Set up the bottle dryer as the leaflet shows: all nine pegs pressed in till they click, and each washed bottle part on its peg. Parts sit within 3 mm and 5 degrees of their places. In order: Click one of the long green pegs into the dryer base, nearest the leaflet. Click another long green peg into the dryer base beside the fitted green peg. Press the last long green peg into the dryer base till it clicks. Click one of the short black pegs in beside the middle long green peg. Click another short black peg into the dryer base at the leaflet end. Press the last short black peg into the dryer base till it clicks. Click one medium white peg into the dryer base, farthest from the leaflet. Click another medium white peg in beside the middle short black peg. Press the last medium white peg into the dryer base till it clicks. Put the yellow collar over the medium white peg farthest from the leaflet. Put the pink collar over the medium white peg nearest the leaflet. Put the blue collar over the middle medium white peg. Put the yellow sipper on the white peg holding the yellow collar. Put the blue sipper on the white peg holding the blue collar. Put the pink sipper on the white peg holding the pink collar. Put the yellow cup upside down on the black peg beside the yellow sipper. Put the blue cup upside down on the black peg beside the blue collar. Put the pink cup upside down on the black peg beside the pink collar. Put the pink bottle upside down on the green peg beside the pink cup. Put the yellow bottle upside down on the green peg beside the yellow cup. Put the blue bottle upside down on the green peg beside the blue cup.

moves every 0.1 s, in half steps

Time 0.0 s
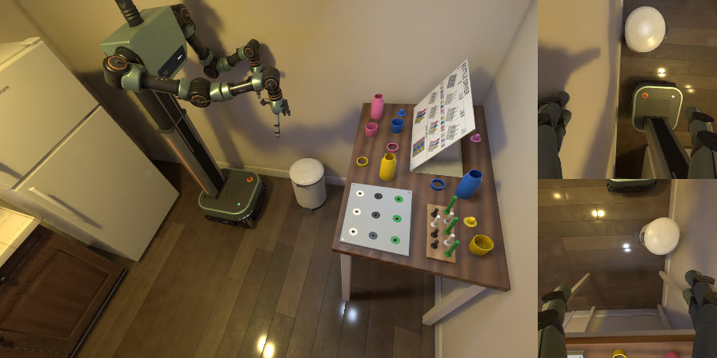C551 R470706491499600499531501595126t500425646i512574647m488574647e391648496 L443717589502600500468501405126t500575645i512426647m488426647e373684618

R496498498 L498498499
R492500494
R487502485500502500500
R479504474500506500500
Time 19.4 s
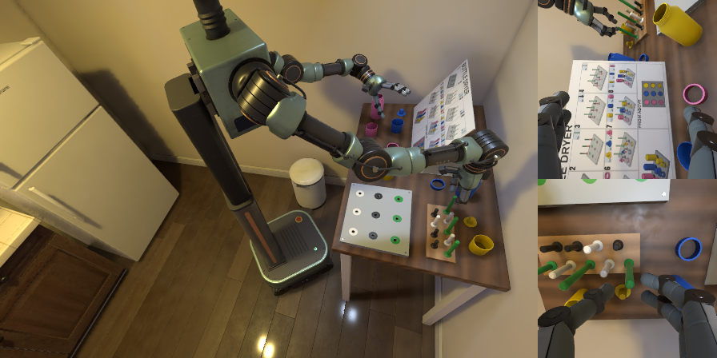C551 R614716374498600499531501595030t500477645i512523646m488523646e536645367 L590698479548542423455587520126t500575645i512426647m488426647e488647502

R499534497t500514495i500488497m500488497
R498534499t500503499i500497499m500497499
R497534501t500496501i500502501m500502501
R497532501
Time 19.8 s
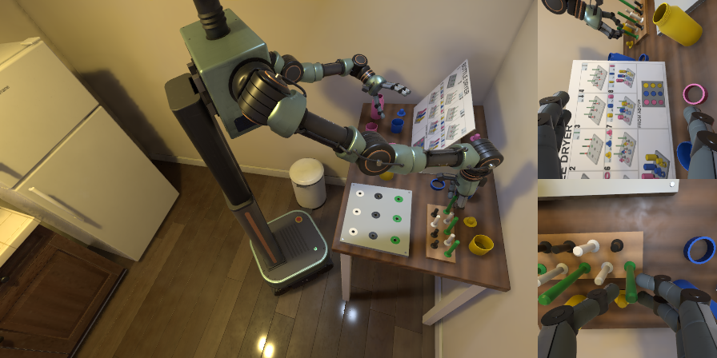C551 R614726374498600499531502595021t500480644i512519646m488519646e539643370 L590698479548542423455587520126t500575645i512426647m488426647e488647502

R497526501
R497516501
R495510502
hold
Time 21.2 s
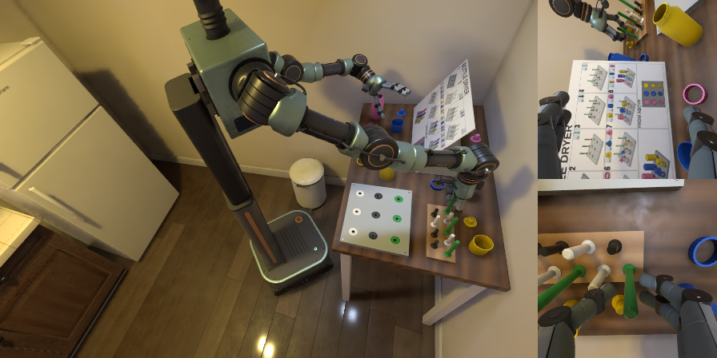C551 R614729374499600499531501595026t500478645i512521647m488521647e541640373 L590698479548542423455587520126t500575645i512426647m488426647e488647502

Rt500502501i500497500m500497500
Rt500504501i500495500m500495500
Rt500504500i500495500m500495500
Rt500506500i500495500m500495500
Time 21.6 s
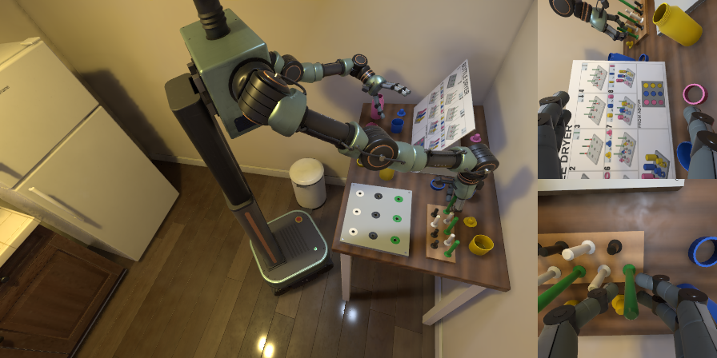C551 R614730374499600499531501595018t500481646i512517647m488517647e541640373 L590698479548542423455587520126t500575645i512426647m488426647e488647502

Rt500506500i500495500m500495500
Rt500505500i500495500m500495500
Rt500505500i500495500m500495500
Rt500505500i500495500m500495500
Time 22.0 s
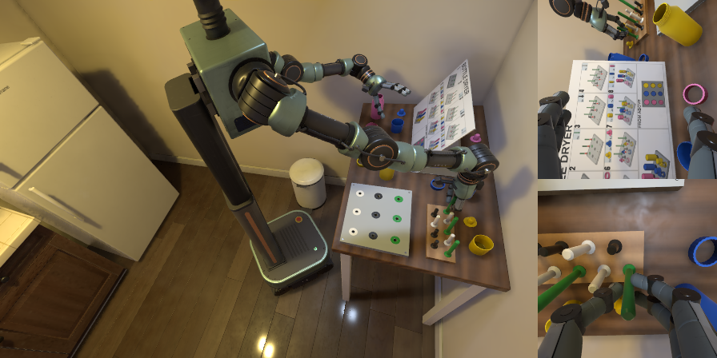C551 R614730374499600499531501595006t500488646i512511647m488511647e541640373 L590698479548542423455587520126t500575645i512426647m488426647e488647502

Rt500505500i500495500m500495500
Rt500501500i500499500m500495500
Rt500504498i500496498m500498499
Rt500514493i500488495m500491496
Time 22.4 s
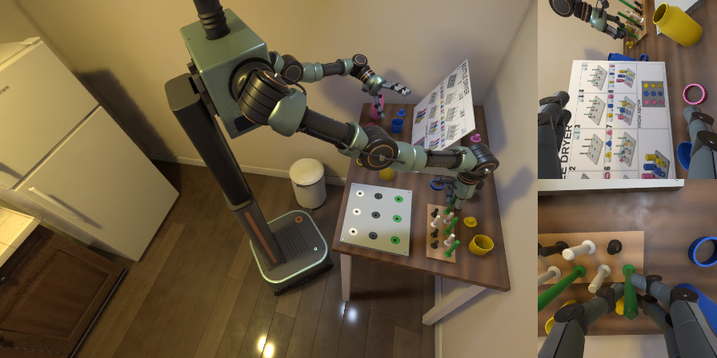C551 R614730374499600499531501595001t500490646i512510647m488506646e541640372 L590698479548542423455587520126t500575645i512426647m488426647e488647502

Rt500523488i500481491m500485492
Rt500525486i500478489m500484491
Rt500520488i500480490m500490494
Rt500515492i500483493m500495498
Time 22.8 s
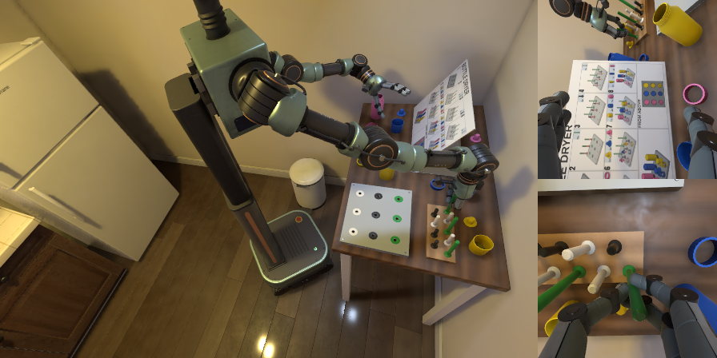C551 R614730374499600499531501595000t500495644i512510647m488498642e541640373 L590698479548542423455587520126t500575645i512426647m488426647e488647502

R494496499
R493496497
R494496495
R494494495
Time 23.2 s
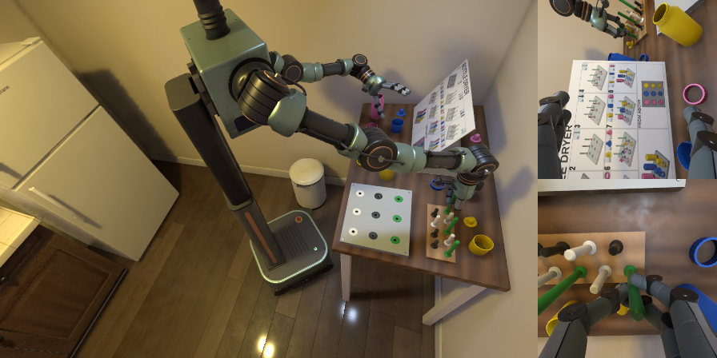C551 R614730374499600499531501595000t500495644i512511647m488499643e540641372 L590698479548542423455587520126t500575645i512426647m488426647e488647502

R493490497
R494484499
R496478500
R496474500
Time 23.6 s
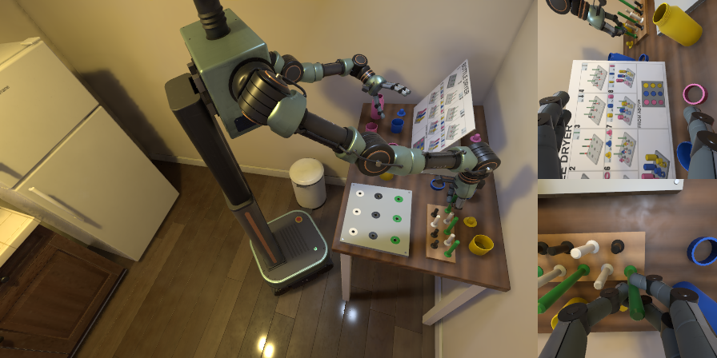C551 R614726373499600499531501595000t500495644i512511647m488499643e538643370 L590698479548542423455587520126t500575645i512426647m488426647e488647502

R494470499
R493464501
R493462501
R497464501
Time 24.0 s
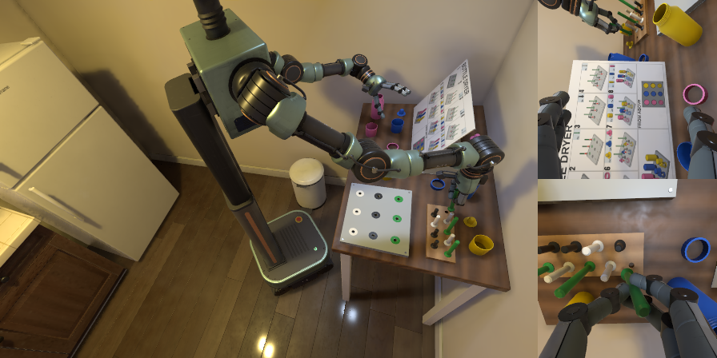C551 R613719373499600499531501595000t500495644i512511647m488499643e535646367 L590698479548542423455587520126t500575645i512426647m488426647e488647502

R497468501
R499472502
R497484501
hold
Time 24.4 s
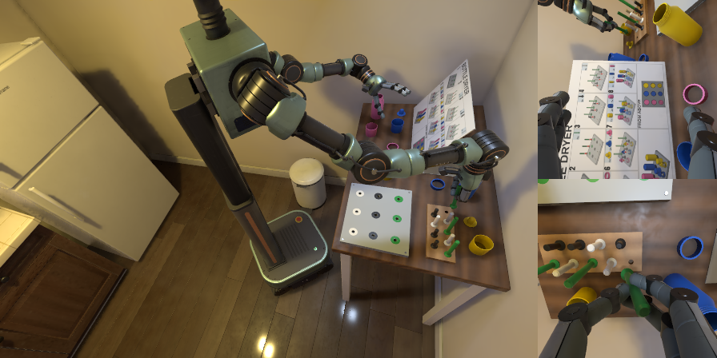C551 R614715373499600499531501595000t500495644i512511647m488499643e535646366 L590698479548542423455587520126t500575645i512426647m488426647e488647502

hold
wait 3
R499496502
hold
hold
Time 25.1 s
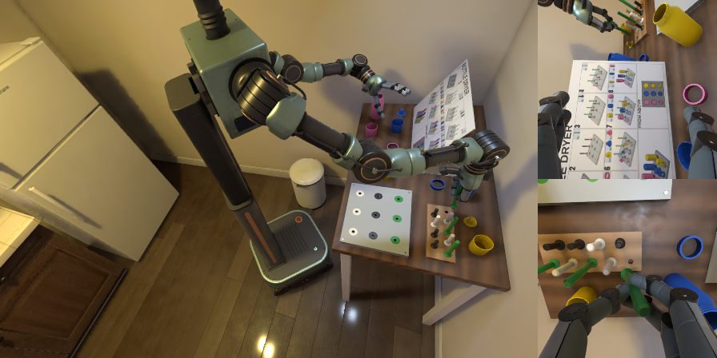C551 R614715373499600499531501595000t500495644i512511647m488499643e535646366 L590698479548542423455587520126t500575645i512426647m488426647e488647502

R495498502
hold
R494496504
R488492507
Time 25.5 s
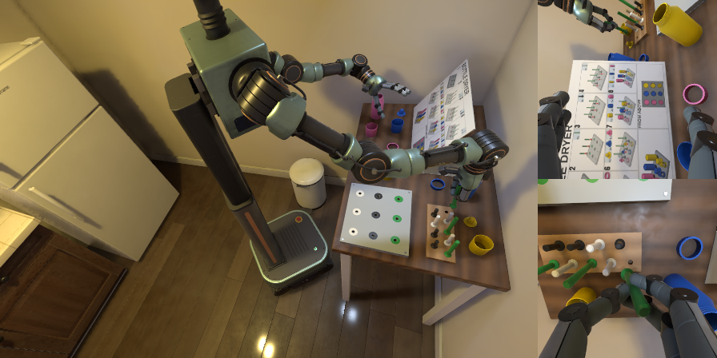C551 R614715373499600499531501595000t500495644i512511647m488499643e535646366 L590698479548542423455587520126t500575645i512426647m488426647e488647502

R480488513
R472484516
R465486521
R457490524504500502500
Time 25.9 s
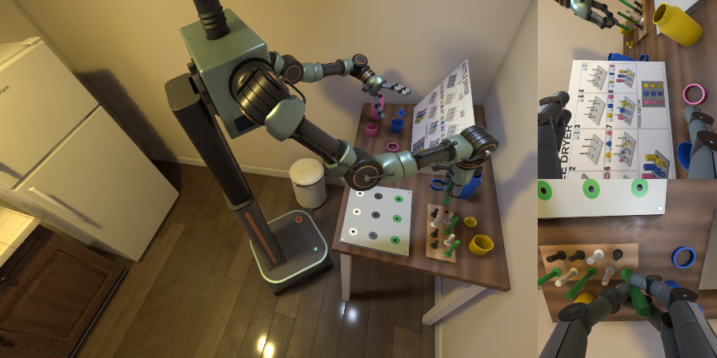C551 R608713378499600499531501595000t500495644i512511647m488499643e530650364 L590698479548542423455587520126t500575645i512426647m488426647e488647502

R449496527506500501500
R446500525506500501500t500517490i500480491m500493496
R446502525508500502500t500516491i500481492
R445500527508500502500t500514492i500482492m500494497
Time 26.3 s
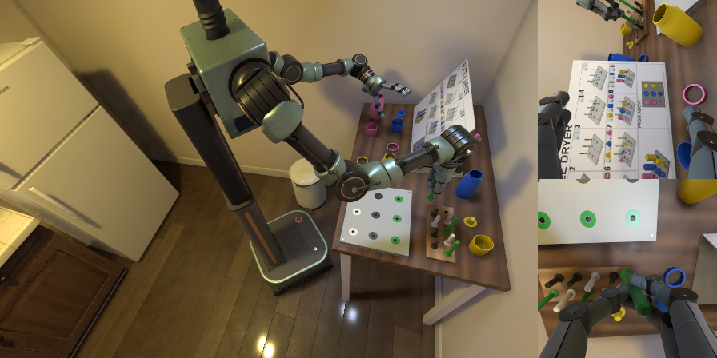C551 R598713382499600504531497595000t500496644i512510647m488499643e521656360 L590698479548542423455587520126t500575645i512426647m488426647e488647502

R448500526508502502500
R448502526508502502500
R448502524508500502500
R446502525508500502500
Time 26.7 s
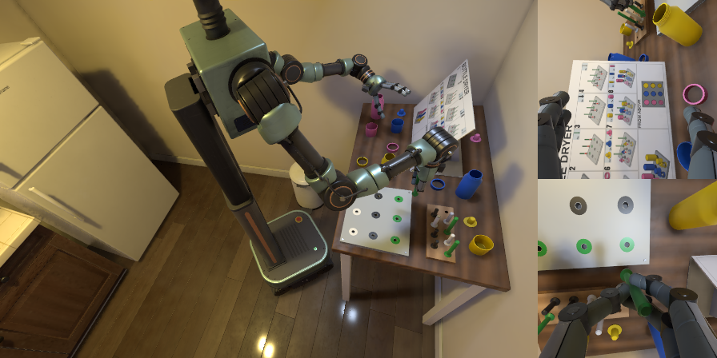C551 R587714388498600509531492595000t500496644i512510647m488499643e512660356 L590698479548542423455587520126t500575645i512426647m488426647e488647502

R448506524508500502500
R452516521507500503500
R464524516505500503500
R480530508
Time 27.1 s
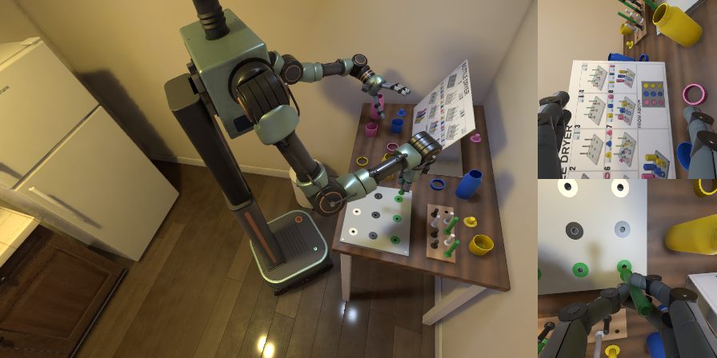C551 R577718393496599515532487594000t500496644i512510647m488499643e505663355 L590698479548542423455587520126t500575645i512426647m488426647e489647502

R492530503
R497524501
R496516498
hold
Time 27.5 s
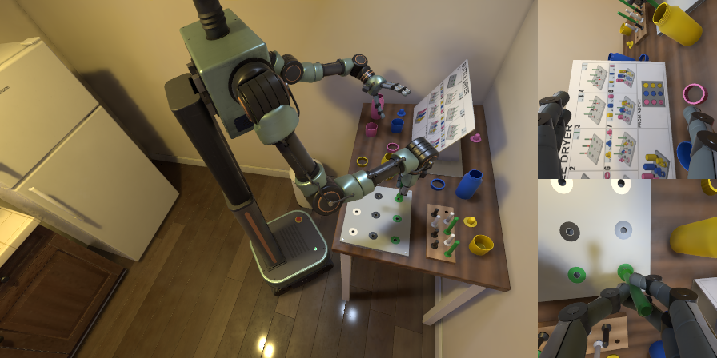C551 R577723393496599515532487594000t500496644i512510647m488499643e504664356 L590698479548542423455587520126t500575645i512426647m488426647e489647502

hold
hold
hold
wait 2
R500498500
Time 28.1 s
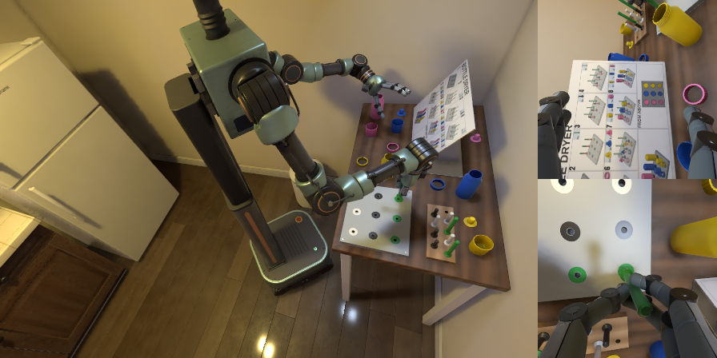C551 R577723392496599515532487594000t500496644i512510647m488499643e503664356 L590698479548542423455587520126t500575645i512426647m488426647e489647502

hold
hold
hold
R497500501
R498504499504500500500
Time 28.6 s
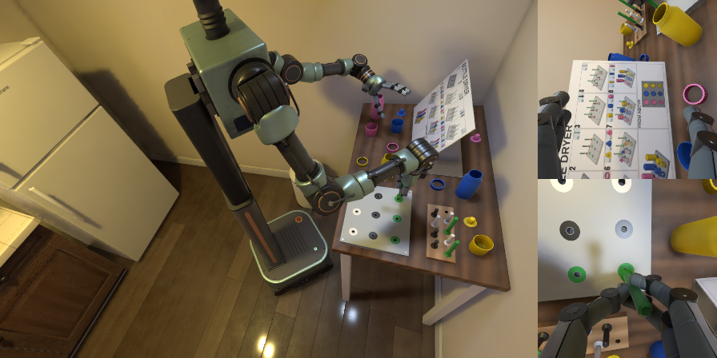C551 R577724393496599515532487594000t500496644i512510647m488499643e504664356 L590698479548542423455587520126t500575645i512426647m488426647e489647502

R498506499506500501500
R496506498
R497506501
R497506501
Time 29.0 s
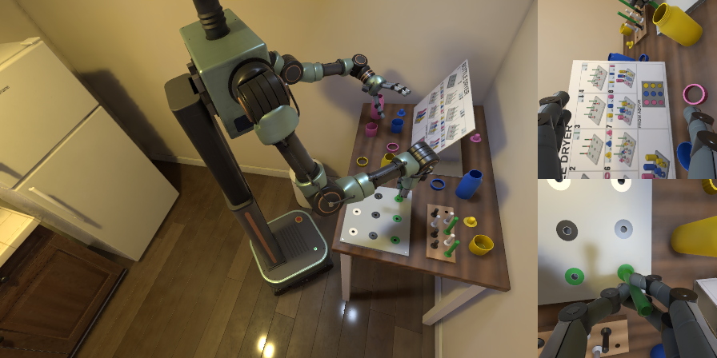C551 R577726392496598517532485594000t500496644i512510647m488499643e504663355 L590698479548542423455587520126t500575645i512426647m488426647e489647502

R497506501
R497504501
R497504501
R497504501
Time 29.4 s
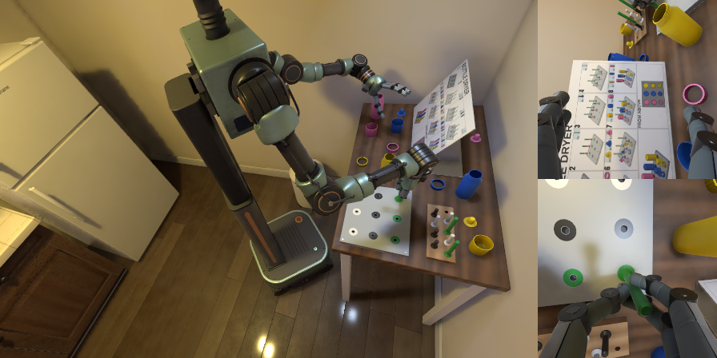C551 R577727392496598517532485594000t500496644i512510647m488499643e504664356 L590698479548542423455587520126t500575645i512426647m488426647e489647502

R497504501
R496506500
R496506500
R497508501t500517491i500480491m500493496
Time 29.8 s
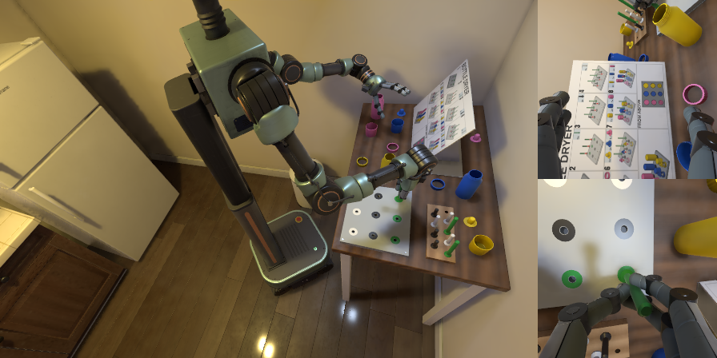C551 R577728392496598517532485594000t500496643i512510647m488499643e503664356 L590698479548542423455587520126t500575645i512426647m488426647e489647502

R497510501t500519489i500479490m500491495
R498510499t500521487i500477488m500489494
R498496499
R497492501i500481491
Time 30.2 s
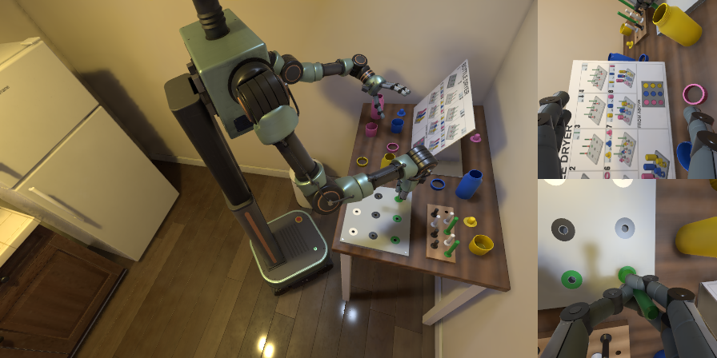C551 R577729392496598517532485594000t500499642i512506645m488499643e504664357 L590698479548542423455587520126t500575645i512426647m488426647e489647502

Rt500518489
hold
hold
hold
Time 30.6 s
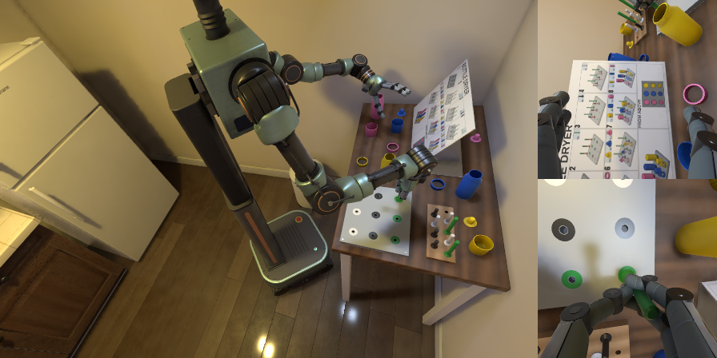C551 R577729392496598517532485594000t500499642i512505646m488499643e503664357 L590698479548542423455587520126t500575645i512426647m488426647e488647502

hold
R497498501
R498500504
hold
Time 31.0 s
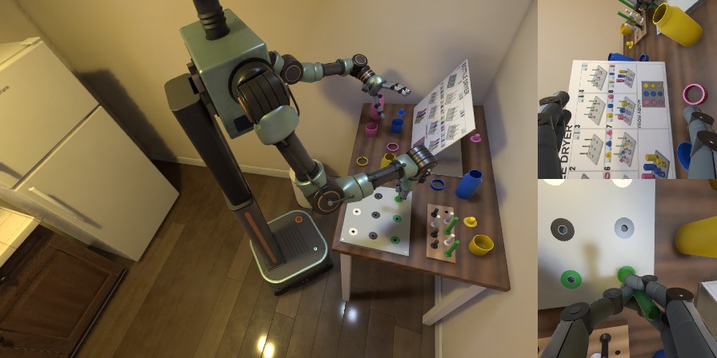C551 R577729393496598517532485594000t500499642i512505646m488499643e503664357 L590698479548542423455587520126t500575645i512426647m488426647e488647502

R497502501
hold
hold
R497504501
R497506501
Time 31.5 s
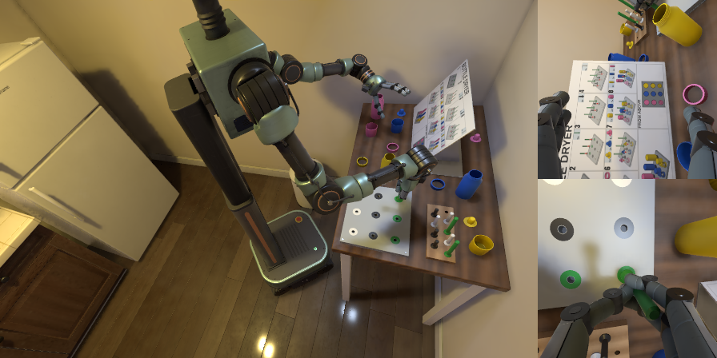C551 R577729393496598517532485594000t500499642i512505646m488499643e504664357 L590698479548542423455587520126t500575645i512426647m488426647e489647502

hold
R496506500
R496508500
R496510500
hold
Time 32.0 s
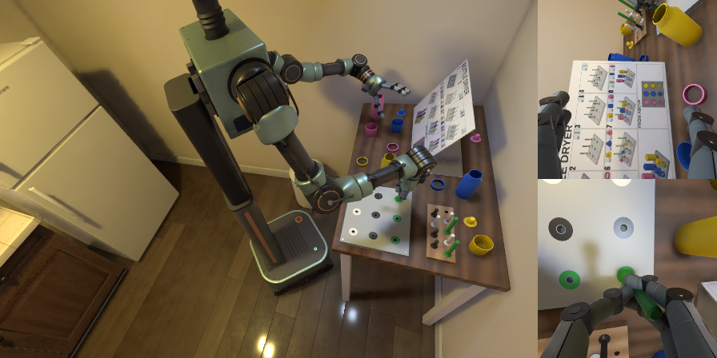C551 R577730393496598517532485594000t500499642i512505646m488499643e504664357 L590698479548542423455587520126t500575645i512426647m488426647e489647502

R496510498
R496512498
hold
hold
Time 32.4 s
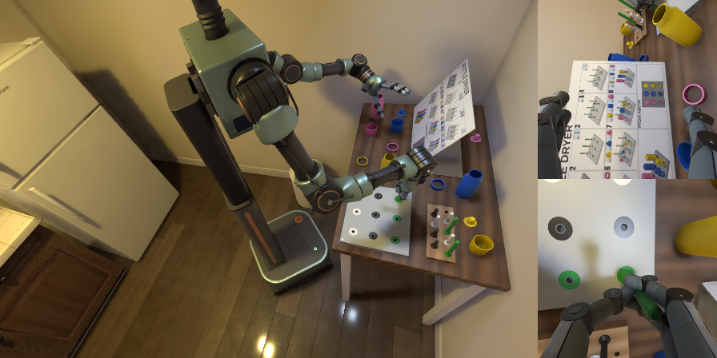C551 R577730393496598517532485594000t500499642i512505646m488499643e504664357 L590698479548542423455587520126t500575645i512426647m488426647e489647502

hold
hold
hold
R496508500
R496510500
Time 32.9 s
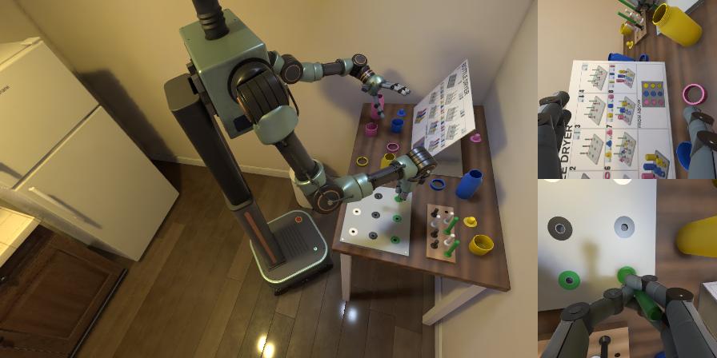C551 R577731393496598517532485594000t500499642i512505646m488499643e504664358 L590698479548542423455587520126t500575645i512426647m488426647e489647502

R496510500
R496510500
R496512500
hold
R496514500
R496516500
hold
R494516499
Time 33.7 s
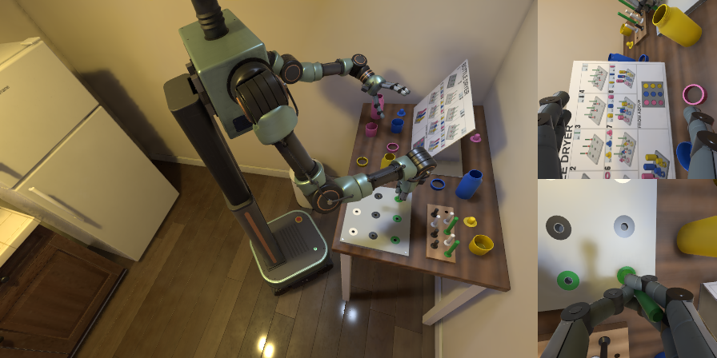C551 R577731393497598518532484594000t500500642i512505645m488499643e504664358 L590697479548542423455587520126t500575645i512426647m488426647e489646502

R496518500i500482491m500488494
hold
R494518499
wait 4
R496514500
R496510500
R496508500
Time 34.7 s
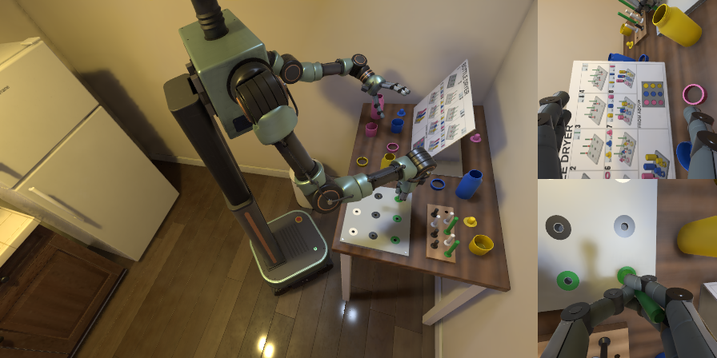C551 R577731393496598518532484594000t500500641i512504645m488499643e504664358 L590697479548542423455587520126t500575645i512426647m488426647e489646502

R496506500
R496502500
R496500500
R496500500
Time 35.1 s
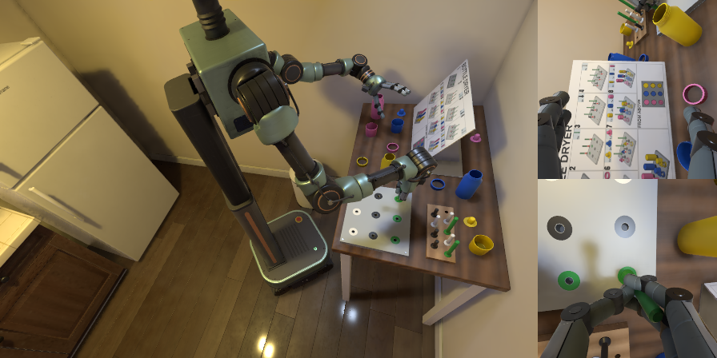C551 R577731392496598517532485594000t500500642i512504645m488498643e504664358 L590698479548542423455587520126t500575645i512426647m488426647e489647502

hold
hold
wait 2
R496498503
hold
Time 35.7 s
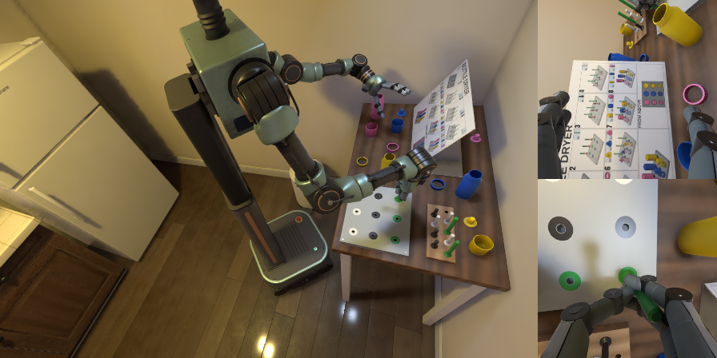C551 R577731392496598517532485594000t500500642i512504645m488498643e504664357 L590698479548542423455587520126t500575645i512426647m488426647e489647502

R497496501
R497494501
Rt500515491i500485492m500491495
Rt500516490i500484491m500490494
Rt500517489i500483491m500489494
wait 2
Rt500514491i500486492m500492495
Rt500499498i500499497m500506500
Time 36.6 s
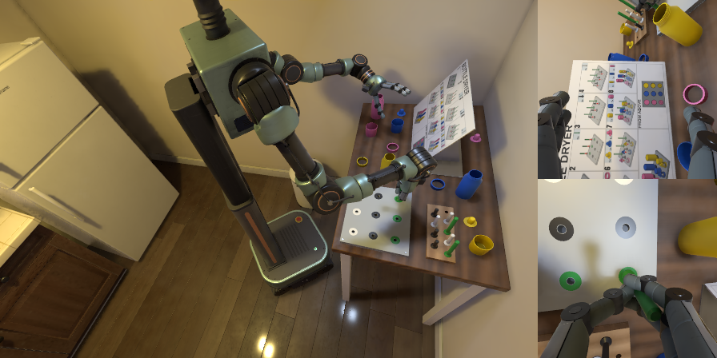C551 R577731392496598517532485594000t500500642i512504645m488498643e503664357 L590698479548542423455587520126t500575645i512426647m488426647e488647502

Rt500481503i500515501m500521504
Rt500475504i500520501m500523504
Ri500521501m500528504
Ri500516500m500524502
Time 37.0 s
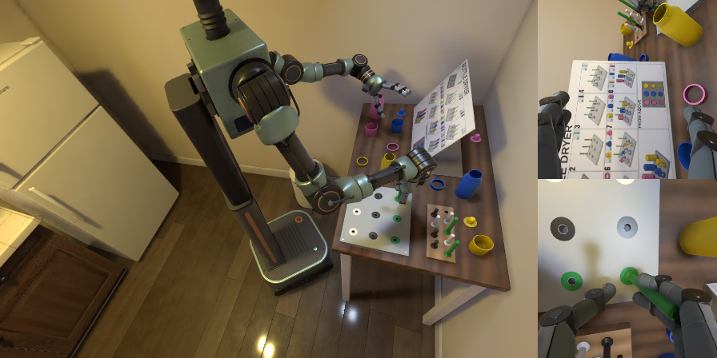C551 R577731392495598517532486594021t500478645i512519646m488513644e503664357 L590698478548543423455587520126t500575645i512426647m488426647e488647502

R497492505i500513500m500522502
Ri500510501m500521503
Rm500519503
Rm500518503
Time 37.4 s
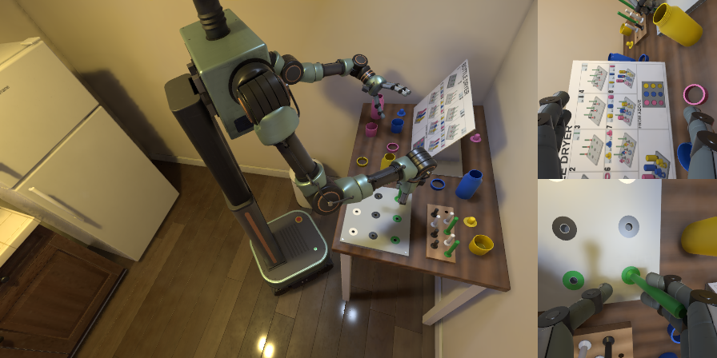C551 R577731392496599517532486594037t500474646i512530646m488526646e503664357 L590698478548543423455587520126t500575645i512426647m488426647e488647502

Ri500503501m500517503
Ri500497501m500501501
Ri500494500m500490499
Ri500493500m500488499
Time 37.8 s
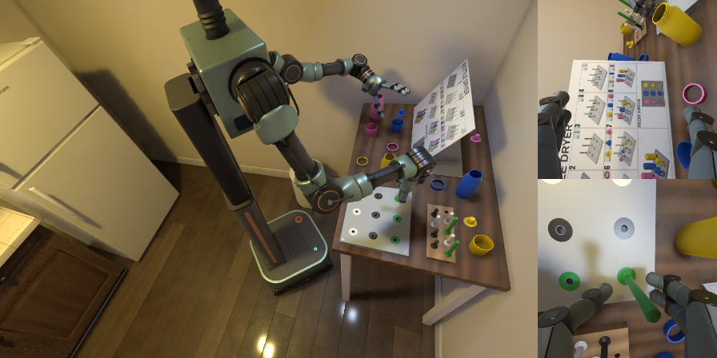C551 R577731393496598517532485594038t500474646i512528647m488531647e503664357 L590698479548542423455587520126t500575645i512426647m488426647e488647502

Rm500491499
R495500496
hold
hold
hold
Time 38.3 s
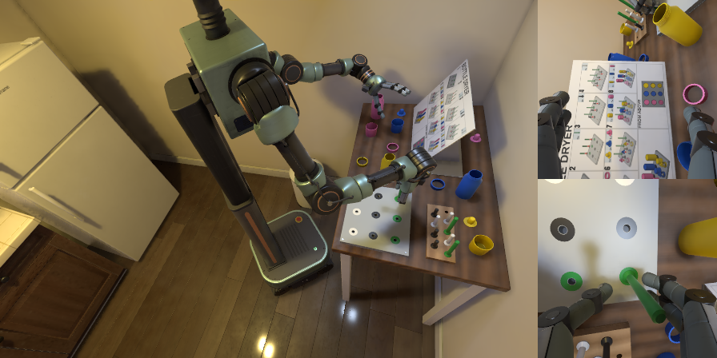C551 R576731392496598517532485594034t500474646i512525647m488525647e503664357 L590698479548542423455587520126t500575645i512426647m488426647e489647502

R497488501
R497476501
R497464501
R496458500
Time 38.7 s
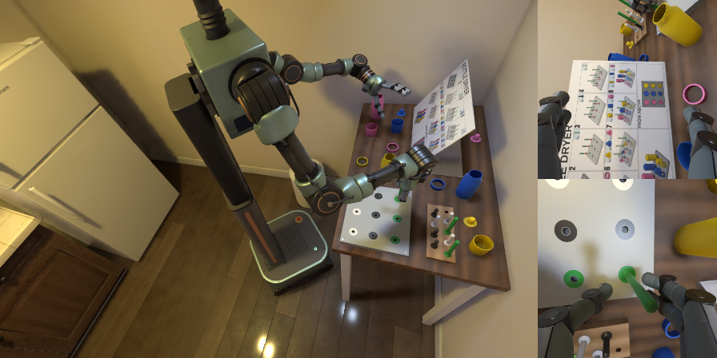C551 R576727392496598517532485594033t500474646i512525647m488525647e503664355 L590698479548542423455587520126t500575645i512426647m488426647e489647502

R497464501
R497472501
R499482502
hold
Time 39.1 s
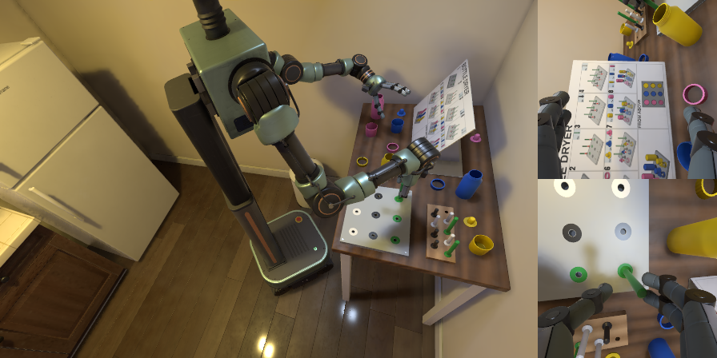C551 R576721392496598517532485594033t500474646i512525647m488525647e504663354 L590698479548542423455587520126t500575645i512426647m488426647e489647502

R497498501
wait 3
R497498501
R498496504
hold
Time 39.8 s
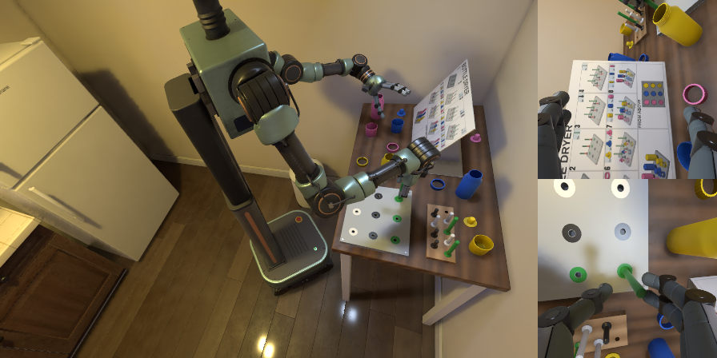C551 R576721392496598517532485594033t500474646i512525647m488525647e504663354 L590698479548542423455587520126t500575645i512426647m488426647e489647502

hold
hold
R498488499
R498476499
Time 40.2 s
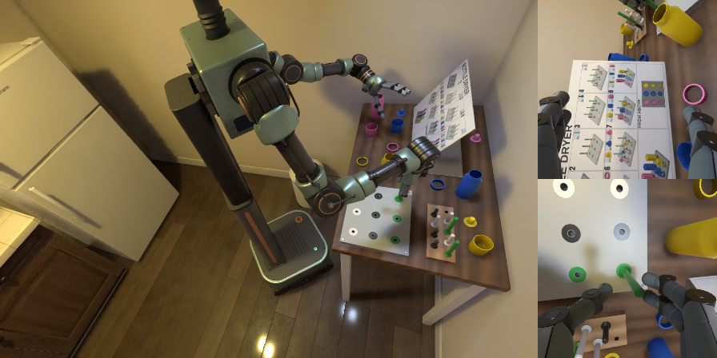C551 R577720393496598517532485594033t500474646i512525647m488525647e504663354 L590698479548542423455587520126t500575645i512426647m488426647e489647502

R498460499
R500454496t500501500m500499500
R515460478497500501500
R533472458494500499500i500499500
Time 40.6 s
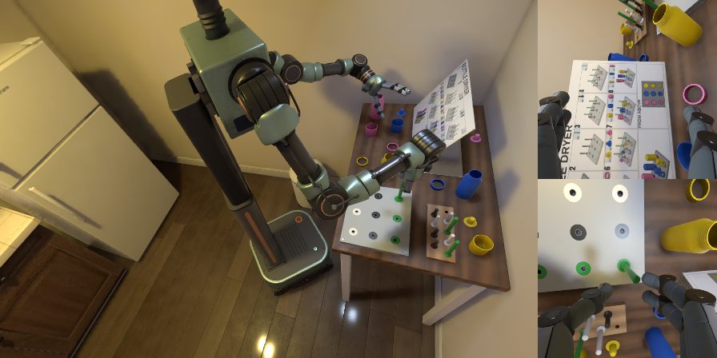C551 R578712390496599516532486594033t500475646i512525647m488525647e506661350 L590698479548542423455587520126t500575645i512426647m488426647e489647502

R545486448492500498500m500499500
R549498444492500498500t500501500
R550500442492500498500i500499500m500499500
R548500441492500498500
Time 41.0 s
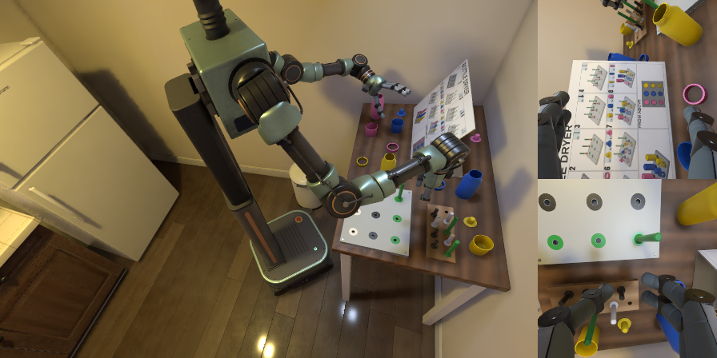C551 R589711378496599511532491594031t500476646i512524647m488524647e514656348 L590698479548542423455587520126t500575645i512426647m488426647e489647502

R546500442492500498500t500501500i500499500m500499500
R547502440490500497500
R548502443490498497500t500501500i500499500m500498500
R548502448492498498500i500499500
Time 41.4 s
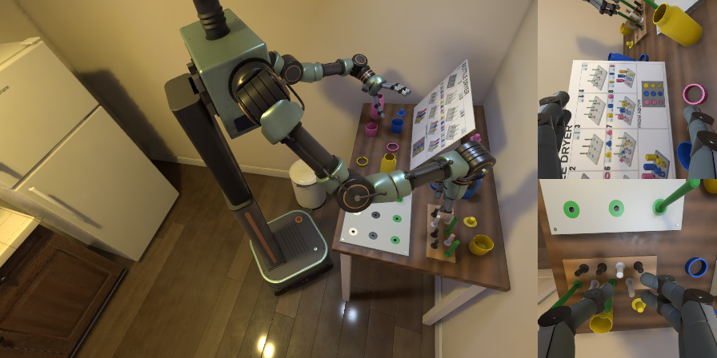C551 R599712366497600505532496595029t500477646i512523647m488523647e523651349 L590698479548542423455587520126t500575645i512426647m488426647e488647502

R541500451493500497500m500499500
R533498460493500497500t500501500i500499500m500499500
R521498470495500497500
R511498481496500498500
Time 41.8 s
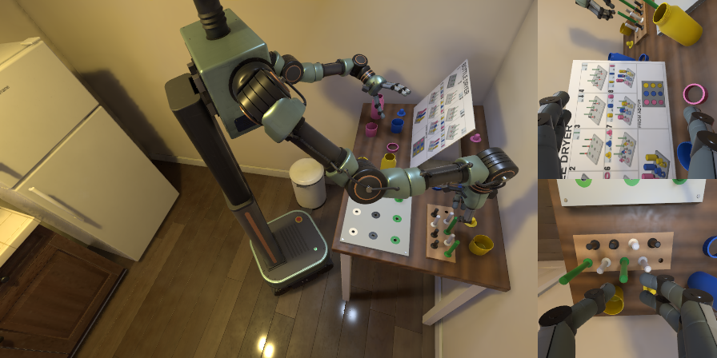C551 R608712356498600501531500595027t500477646i512522647m488521647e530646351 L590698479548542423455587520126t500575645i512426647m488426647e488647502

R504496491
hold
hold
hold
hold
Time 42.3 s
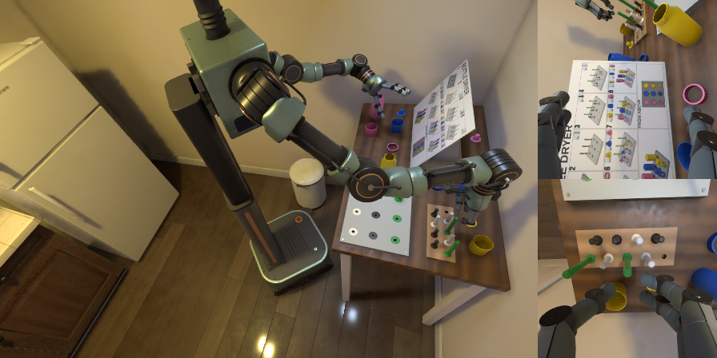C551 R609712354498600500531501595026t500478646i512522647m488521647e531645352 L590698479548542423455587520126t500575645i512426647m488426647e488647502

R496504500
R496510500
R495516502498500499500
R495520502
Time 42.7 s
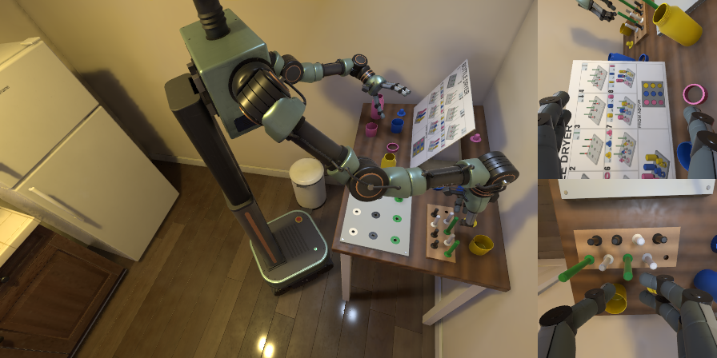C551 R609716354499600499531501595026t500478646i512522647m488521647e531646353 L590698479548542423455587520126t500575645i512426647m488426647e488647502

R492528503
R495534502
R495538502
R495536502
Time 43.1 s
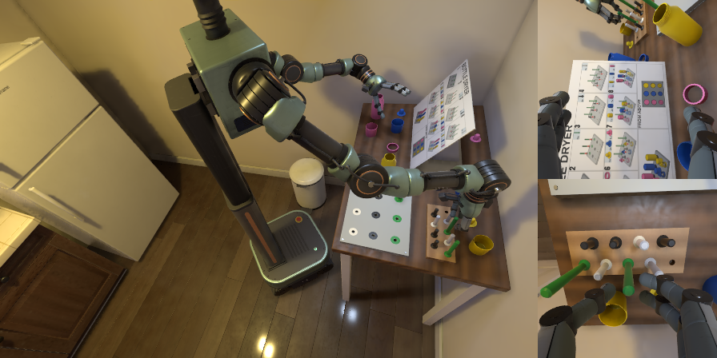C551 R608724354498600499531501595026t500478646i512522647m488521647e531646355 L590698479548542423455587520126t500575645i512426647m488426647e488647502

R497530501
R497524501
R496516503
R495510502
